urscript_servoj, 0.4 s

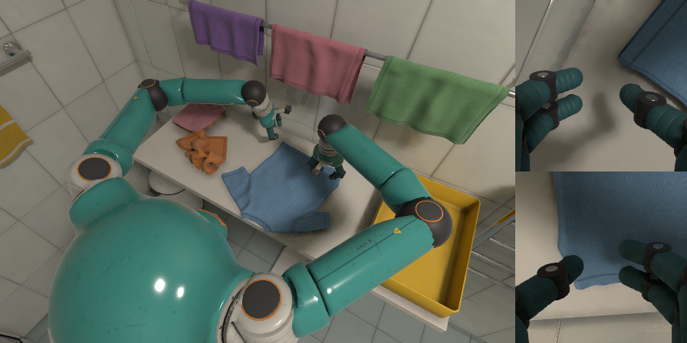R joints 106 56 -79 98 86 -80 -25, 550 -127 922, 19 1 -98, -2 100 0, 26, tips 0 -22 145, 12 21 147, -12 21 146. L joints 97 52 -65 95 -112 79 -85, 615 106 932, 42 -7 -91, -80 -51 -32, 28, tips 0 23 145, 12 -22 147, -12 -22 147. Torso joints 431. Base. Camera -22 -296 1667, 48 37 -79, 59 -81 -2
servoj([1.8587, 0.9844, -1.3783, 1.7150, 1.5095, -1.3973, -0.4361]) # right
rq_move(202) # right
set_thumb([0.000, -0.022, 0.145]) # right
set_index([0.012, 0.021, 0.147]) # right
set_middle([-0.012, 0.021, 0.146]) # right
servoj([1.6887, 0.9045, -1.1414, 1.6553, -1.9554, 1.3745, -1.4824]) # left
rq_move(198) # left
set_thumb([0.000, 0.023, 0.145]) # left
set_index([0.012, -0.022, 0.147]) # left
set_middle([-0.012, -0.022, 0.147]) # left
set_torso([0.431])
set_base([0.000, 0.000, 0.0000])

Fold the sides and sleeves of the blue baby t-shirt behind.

servoj([1.9204, 0.9141, -1.3822, 1.7624, 1.5685, -1.4439, -0.1905]) # right
set_thumb([0.000, -0.023, 0.145]) # right
set_middle([-0.012, 0.020, 0.146]) # right
servoj([1.6939, 0.8579, -1.1345, 1.6318, -1.9859, 1.4346, -1.2343]) # left
